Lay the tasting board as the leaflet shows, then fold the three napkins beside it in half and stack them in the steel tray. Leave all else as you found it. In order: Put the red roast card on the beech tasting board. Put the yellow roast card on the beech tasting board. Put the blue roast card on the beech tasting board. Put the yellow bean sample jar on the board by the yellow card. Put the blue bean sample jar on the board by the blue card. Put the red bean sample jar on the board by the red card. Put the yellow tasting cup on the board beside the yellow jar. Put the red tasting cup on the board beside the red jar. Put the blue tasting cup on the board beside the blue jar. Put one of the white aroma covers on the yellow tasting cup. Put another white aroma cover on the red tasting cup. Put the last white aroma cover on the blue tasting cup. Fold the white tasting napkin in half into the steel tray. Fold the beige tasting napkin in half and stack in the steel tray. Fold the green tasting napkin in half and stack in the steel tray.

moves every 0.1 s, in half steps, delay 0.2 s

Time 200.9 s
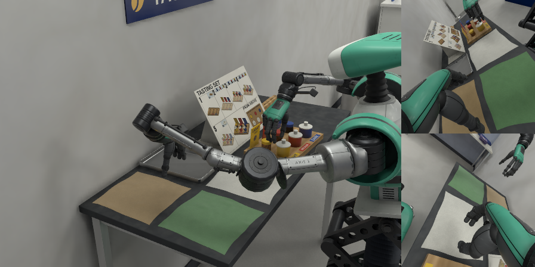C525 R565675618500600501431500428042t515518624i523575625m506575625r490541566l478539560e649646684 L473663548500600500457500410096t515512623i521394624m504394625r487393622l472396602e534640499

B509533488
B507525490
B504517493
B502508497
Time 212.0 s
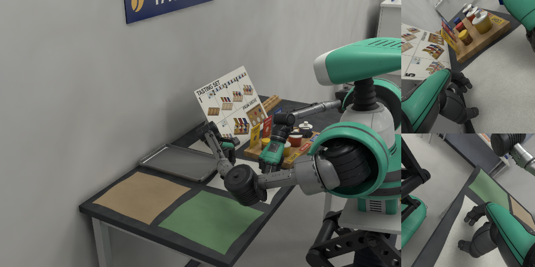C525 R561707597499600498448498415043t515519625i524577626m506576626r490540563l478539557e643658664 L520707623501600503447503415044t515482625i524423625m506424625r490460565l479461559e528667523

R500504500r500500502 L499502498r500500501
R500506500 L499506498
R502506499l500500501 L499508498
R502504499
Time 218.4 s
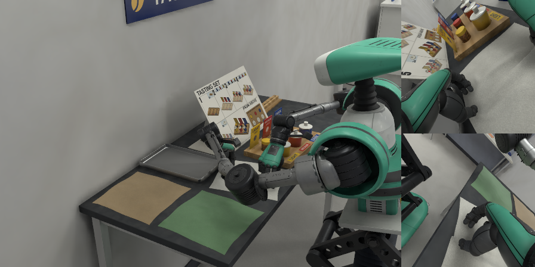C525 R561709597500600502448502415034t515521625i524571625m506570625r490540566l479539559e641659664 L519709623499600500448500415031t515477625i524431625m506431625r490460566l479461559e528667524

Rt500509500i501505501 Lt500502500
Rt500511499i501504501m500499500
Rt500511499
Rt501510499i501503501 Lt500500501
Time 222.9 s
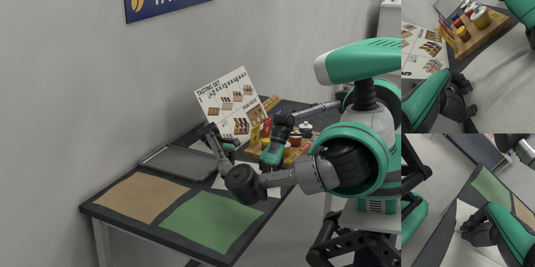C525 R561709598500600501448501415000t515540625i524550626m505549626r491540561l479540555e643658664 L519709623499600500448500415031t515475625i523428625m506429625r490460566l479461559e528667524

Rr500501497l500500498 Lm499488500
Rr500501498l500501498
hold
Rr500501499 Lm500495500
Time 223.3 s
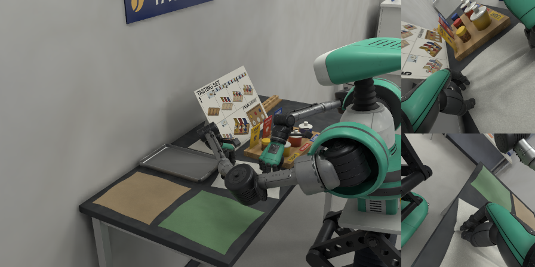C525 R561709598500600501448501415000t515540625i524550626m504548626r490540558l479540553e643658664 L519709623499600500448500415034t516461624i521409626m504414625r490460566l479461559e528667524

Rl500501499
Rr500501499
Rr499501499
Rr499501499
Rr499501499
L500498500
Rr500501500 L500492500
L499486498
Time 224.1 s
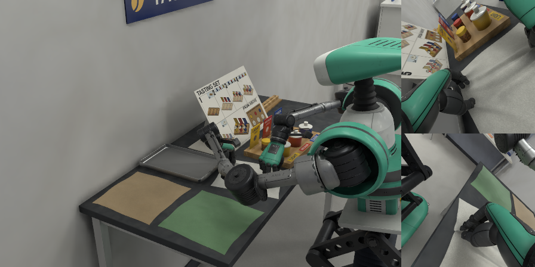C525 R561709598500600501448501415000t515540625i524550626m504548626r490542556l478542551e643658664 L519709623499600500448500415036t516460624i521408626m504411625r490460566l479461559e528667524

L498480496500498500500
L495482491499494498500
R500500500 L500502500500500500500
hold
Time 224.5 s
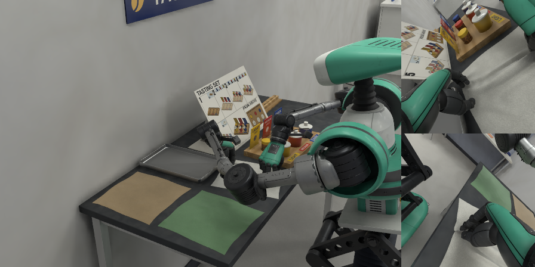C525 R561709598500600501448501415000t515540625i524550626m504548626r490543556l478542551e643658664 L519706622499600500449500414037t516461624i521408626m504408625r490460566l479461559e528666524

R500500500
hold
hold
L503498501493498504500
L505498504486496508500
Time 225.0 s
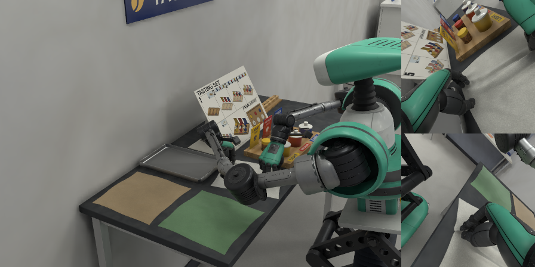C525 R561709598500600501448501415000t515540625i524550626m504548626r490543556l478542551e643658664 L519707623499600500448500415037t516461624i521408626m504408625r490460566l479461559e528666524

L506498508482496509500
L508500507484496509500
hold
L500500500496500502500
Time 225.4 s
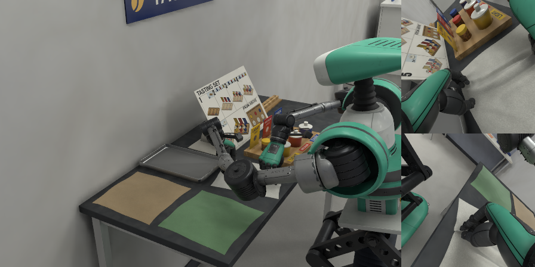C525 R561709598500600501448501415000t515540625i524550626m504548626r490543556l478542551e643658664 L520707623495600492450491414037t516461624i521408626m504408625r490460566l479461559e528664527

hold
L500498500
hold
hold
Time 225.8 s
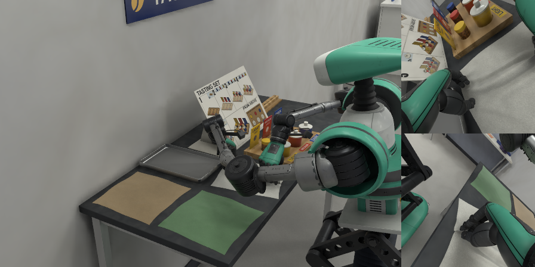C525 R561709598500600501448501415000t515540625i524550626m504548626r490543556l478542551e643658664 L520707623493599488451486414038t516461624i521408626m504408625r490460566l479461559e528662529

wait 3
L503500501
L502502499
hold
L500504500
L501504502
L505504504
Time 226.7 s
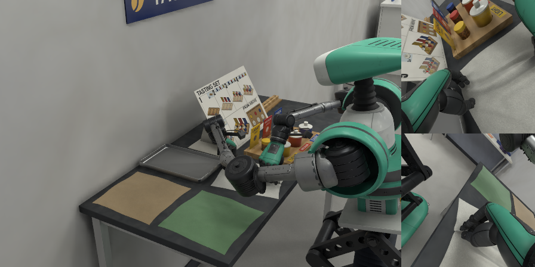C525 R561709598500600501448501415000t515540625i524550626m504548626r490543556l478542551e643658664 L520707623493599488451486414038t516461624i521408626m504408625r490460566l479461559e528662529

L506504508
L509504509
L509504509
L509504509
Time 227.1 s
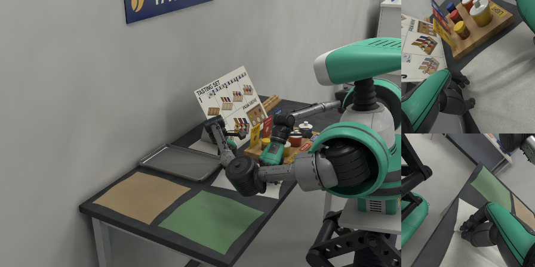C525 R561708598500600501448501415000t515540625i524550626m504548626r490543556l478542551e643658664 L521708624493599488451486414036t516461624i521409626m504410625r490460566l479461559e529663530

L510504510
L510504510
L510504510
L510504510
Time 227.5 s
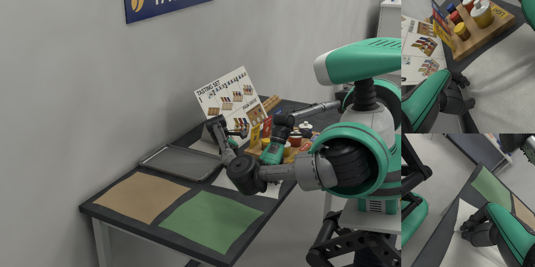C525 R561709598500600501448501415000t515540625i524550626m504548626r490543556l478542551e643658664 L522708626493599488451487414035t516461624i521411626m504411625r490460566l479461559e530663531

L510504510
L507504510
hold
hold
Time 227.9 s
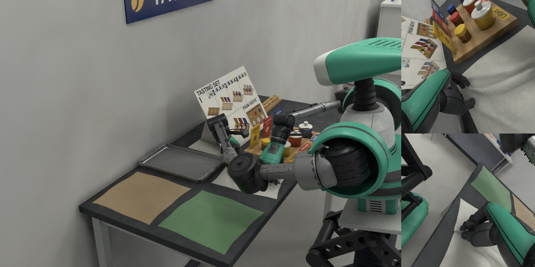C525 R561708598500600501448501415000t515540625i524550626m504548626r490543556l478542551e643658664 L524708628493599488451487414034t516461624i520412626m504410625r490460566l479461559e531662533

hold
L500496500
L502492499
L500484496
L496478488502500499500
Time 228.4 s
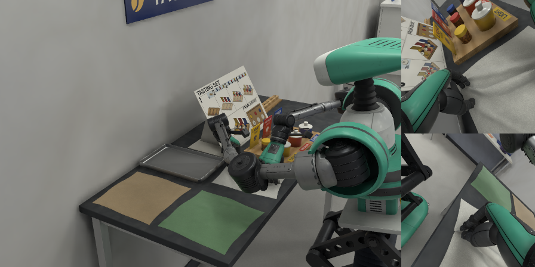C525 R561709598500600501448501415000t515540625i524550626m504548626r490543556l478542551e643658664 L524708628493599488451487414036t516461624i521410626m504410625r490460566l479461559e531662534

L488478477507500496500
L482484467512500493500
L479490466514500492500
L481494469511500494500
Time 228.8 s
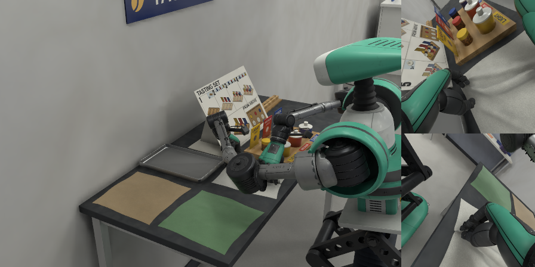C525 R561708598500600501448501415000t515540625i524550626m504548626r490543556l478542551e643658664 L524704626494599490451489414037t516461624i521408626m504408625r490460566l479461559e529662531

L487496480506500494500
L492496489504500495500
L495498496
L498498496
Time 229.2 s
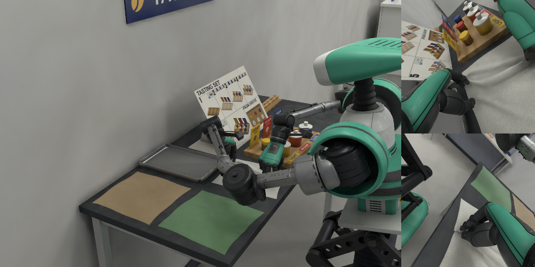C525 R561709598500600501448501415000t515540625i524550626m504548626r490543556l478542551e643658664 L520702620498600498451498413037t516461624i521408626m504408625r490460566l479461559e526666522

hold
hold
Li500508499m500508500
Li500509499m500510500
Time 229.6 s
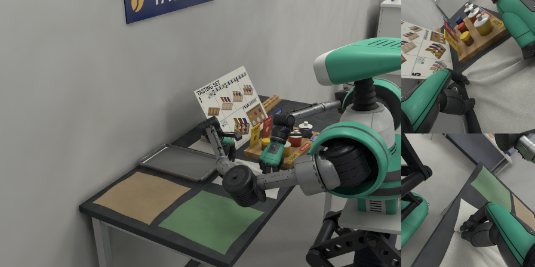C525 R561709598500600501448501415000t515540625i524550626m504548626r490543556l478542551e643658664 L519702620500600499451499413037t516461624i521408626m504408625r490460566l479461559e526666521

Li500507500
hold
hold
hold
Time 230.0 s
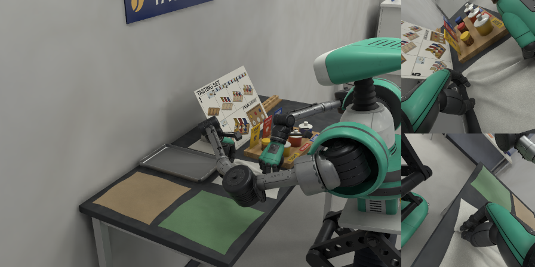C525 R561709598500600501448501415000t515540625i524550626m504548626r490543556l478542551e643658664 L519702620500600499451499413029t516461624i521417625m504418625r490460566l479461559e526666521

hold
L500500500
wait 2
L505502504
L509504509
L515510515
L517514518502500499500
L516520517
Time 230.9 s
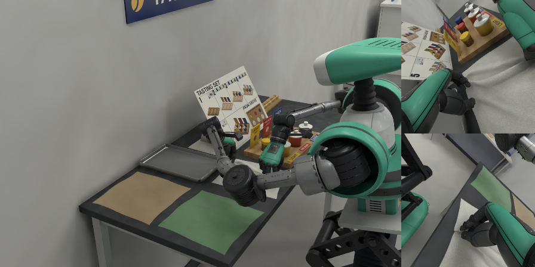C525 R561709598500600501448501415000t515540625i524550626m504548626r490543556l478542551e643658664 L521703621500600499451499413028t516461624i521417626m504418625r490460566l479461559e527666522

L510524510
L506522506
L504516503
hold
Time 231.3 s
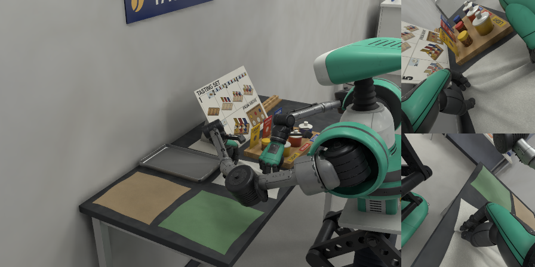C525 R561709598500600501448501415000t515540625i524550626m504548626r490543556l478542551e643658664 L523707624500600500451500413028t516461624i521417626m504418625r490460566l479461559e528668524

L500502500
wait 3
L500500500
L500502500
L501504502
hold
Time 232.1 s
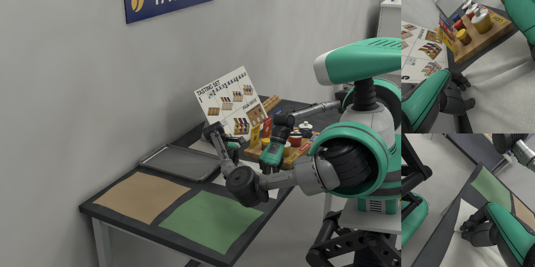C525 R561709598500600501448501415000t515540625i524550626m504548626r490543556l478542551e643658664 L523709624500600500451500413028t516461624i521417626m504418625r490460566l479461559e529668524

L500502500
L500504500
L498506501
hold
L500508500t499498500
L499510498t499496499
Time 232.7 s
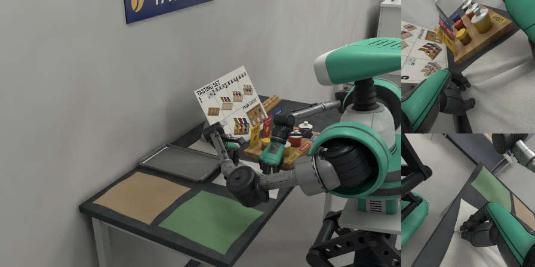C525 R561708598500600501448501415000t515540625i524550626m504548626r490543556l478542551e643658664 L523709624500600500450500413028t516461624i521418625m504418625r490460566l479461559e529669525

L498500501500500500500t499494497
L498500501t499493496
Lt500498499
Lt500504502
Lt501506503
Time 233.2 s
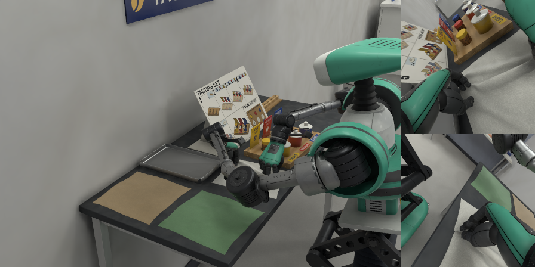C525 R561709598500600501448501415000t515540625i524550626m504548626r490543556l478542551e643658664 L523709625500600501450501413023t516455622i521417625m504418625r490460566l479461559e529669525

R500500500 Lt501505502
hold
hold
hold
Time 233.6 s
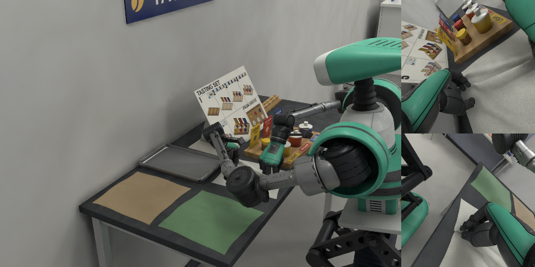C525 R561708598500600501448501415000t515540625i524550626m504548626r490543556l478542551e643658664 L523709625500600501450501413028t516460624i521417626m504418625r490460566l479461559e529669525

L502502499
L502504499
L502506499498500501500
Lt500499500
L500508500t500497499
Lt500494498
Lt499493497
Lt500498499
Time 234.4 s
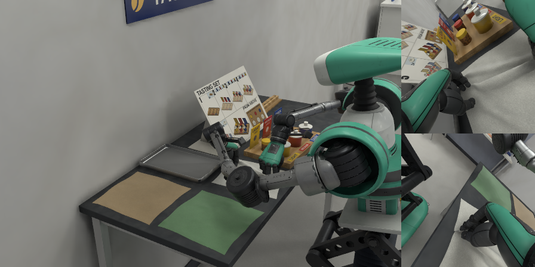C525 R561708598500600501448501415000t515540625i524550626m504548626r490543556l478542551e643658664 L523709624500600500450500413028t516460624i521417625m504418625r490460566l479461559e529669525

Lt500504502
hold
Lt500505502
Lt500504501
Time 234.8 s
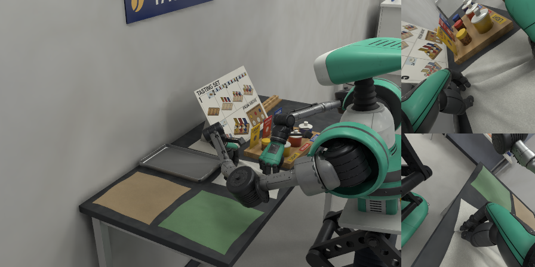C525 R561708598500600501448501415000t515540625i524550626m504548626r490543556l478542551e643658664 L523709625500600501450501413023t516456622i521417625m504419625r490460566l479461559e529669525

Lt500505501
L500506500t499505500
Lt499504500
Lt499502499
L500506500500500500500t500500501
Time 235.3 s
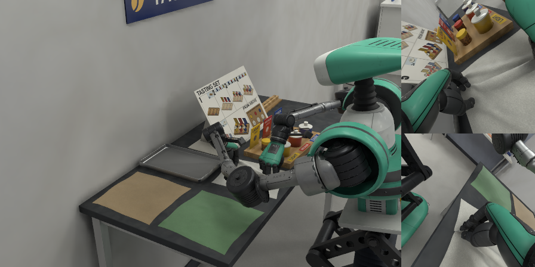C525 R561708598500600501448501415000t515540625i524550626m504548626r490543556l478542551e643658664 L523709625500600501450501413027t516460624i521418625m504419625r490460566l479461559e529669525

Lt501499501
hold
Lt501498500
Lt501495499
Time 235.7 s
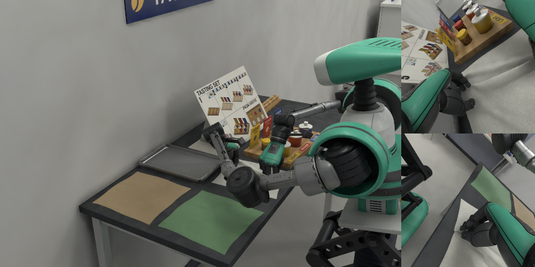C525 R561708598500600501448501415000t515540625i524550626m504548626r490543556l478542551e643658664 L523709625500600501450501413028t515461624i521417625m504419625r490460566l479461559e529669525

Lt501493498i500506500m500508500
Lt501491496i500512500m500510501
Lt501490495m500510501
Lt500502501i500511500m500510500
Lt500507503i500509499m500510499
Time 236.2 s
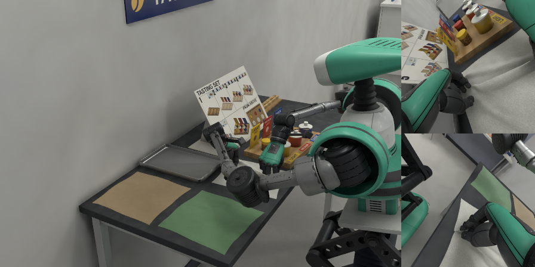C525 R561708598500600501448501415000t515540625i524550626m504548626r490543556l478542551e643658664 L524709625500600501450501413015t516454622i521423626m504425626r490460566l479461559e529669525

Lt500509504i500506500
hold
hold
Lt499502501m500502500
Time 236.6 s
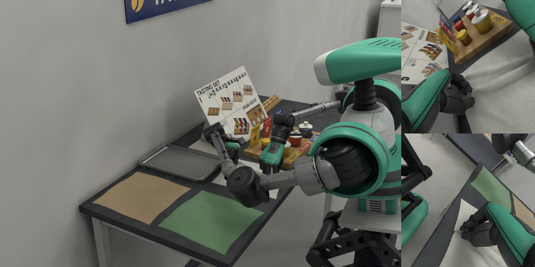C525 R561708598500600501448501415000t515540625i524550626m504548626r490543556l478542551e643658664 L524709625500600502450502413012t516459624i521433625m504431626r490460566l479461559e529669525

Lt499503501
Lt498503500
hold
Lt498502499
Lt499502500i500507500m500507500
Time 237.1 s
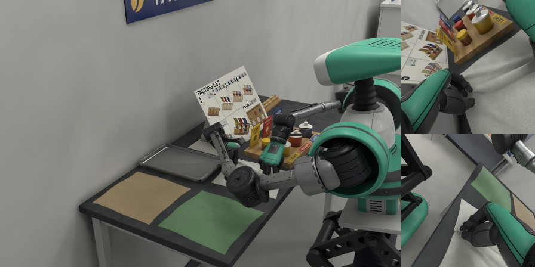C525 R561708598500600501448501415000t515540625i524550626m504548626r490543556l478542551e643658664 L524709625501600501450501413012t516461624i521432626m504435625r490460566l479461559e529669525

Lt501499500i500516495m501515493
Lm501515493
Li500516495m501514492
Lt501499501i499515493m501513491
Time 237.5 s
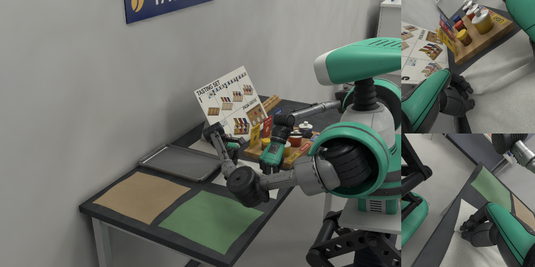C525 R561708598500600501448501415000t515540625i524550626m504548626r490543556l478542551e643658664 L524709625500600501450501413004t515462624i521441624m504445622r490460566l479461559e529669525

Lt501499501i499513493m500510492
Lt500498501i499509494m500508493
Lt500497500i500508494m500505493
Lt500496499i500508494
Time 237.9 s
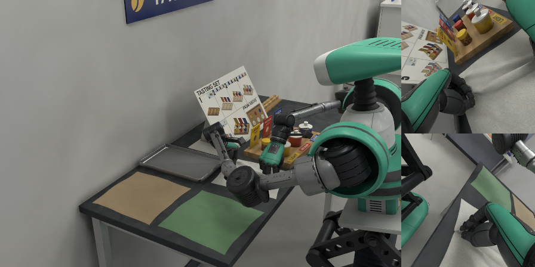C525 R561708598500600501448501415000t515540625i524550626m504548626r490543556l478542551e643658664 L524709625500600501450501413000t515462625i520453619m505457614r490460566l479461559e529669525

Lt500496498i500509494m500505493
Lt500496497i499509493m500504494
L499508498
Lt500495497
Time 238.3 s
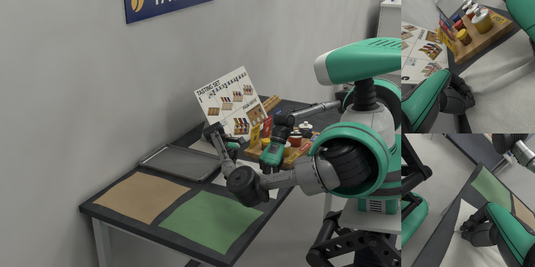C525 R561708598500600501448501415000t515540625i524550626m504548626r490543556l478542551e643658664 L524709625500600501450501413000t515461625i519453618m505459610r490460566l479461559e529669525

Lt500494498i500510493
R500496500 L501500497t501492499
R500492500 L501494497t501490499i499510493
R498484501 L501486497t501494500
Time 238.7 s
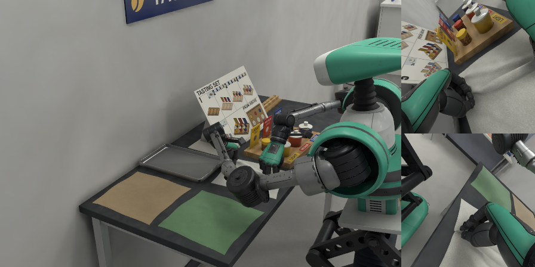C525 R561708598500600501448501415000t515540625i524550626m504548626r490543556l478542551e643658664 L524709625500600501450501413000t515462623i520454617m505460608r490460566l479461559e529669525

R498478501 L501478497t501497500
R498476501 L501474497t501498500
R500476500 L499476498i499508493
R500478500 L499478498t501497499i499508493
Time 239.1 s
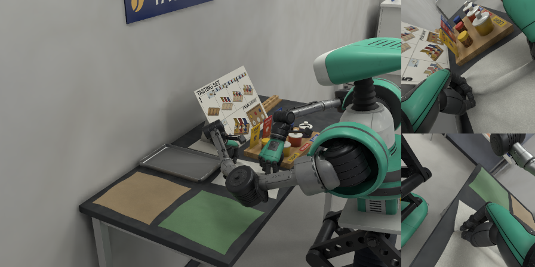C525 R561705599500600501448501415000t515540625i524550626m504548626r490543556l478542551e643657665 L524706624500600501450501413000t515464626i521456616m505461607r490460566l479461559e529668524

R500482500 L502482499
L502488499i499507494
R502496499 Li499507494
hold
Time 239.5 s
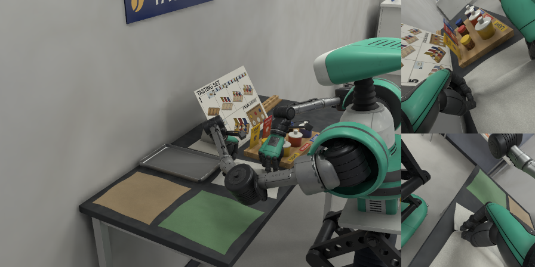C525 R561701599500600501448501415000t515540625i524550626m504548626r490543556l478542551e642656665 L524702624500600501450501413000t515466626i520458613m505462606r490460566l479461559e528667524

hold
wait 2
Lt500502499i501490509m501481517
Lt500508499i504475513m501476517
L503498501t500513499i503472511m501473514
